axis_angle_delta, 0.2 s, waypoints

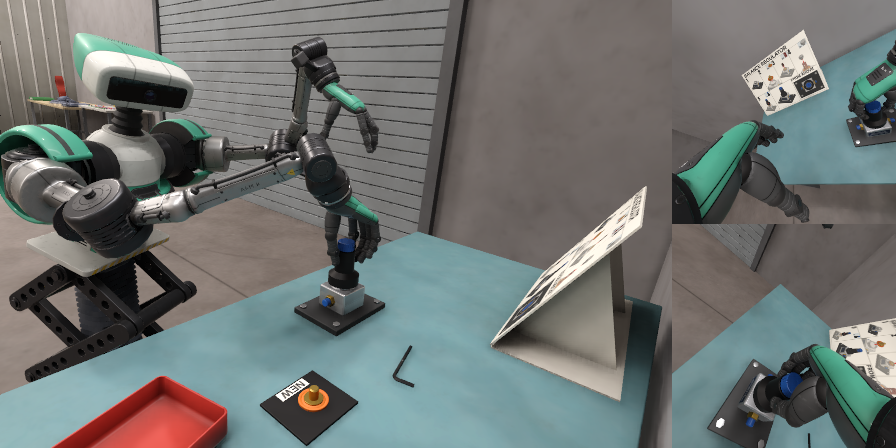R 672 -98 116, 0 0 -100, 40 92 0, 28, tips 16 27 124, 22 70 125, 4 70 125, -13 66 122, -28 68 109. L 597 118 296, 0 0 -100, -100 0 0, 96, tips 15 12 123, 21 -106 124, 4 -106 125, -13 -107 122, -28 -104 102. Camera 850 -761 399, -27 91 -31, 95 31 7

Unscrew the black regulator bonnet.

right position: 0.1 0.1 0.2; rotation: 0.00 0.00 1.00 9.0; gripper: 1.3; thumb: 0.1 2.7 -1.0; index: -0.1 -1.5 -0.4; middle: 0.0 -0.9 -0.3; ring: 0.0 0.1 0.0; little: 0.0 0.1 0.0
left position: 0.0 0.0 0.0
